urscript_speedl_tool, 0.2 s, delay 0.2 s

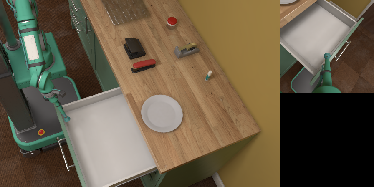R -226 1560 709, 33 92 -22, -30 -12 -95, 40. Camera 2485, 9 87 49, 100 -10 0

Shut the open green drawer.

speedl(in_tool([-0.171, 0.029, 0.144, -0.05, 0.07, 0.14]), a=5)
rq_move(0)
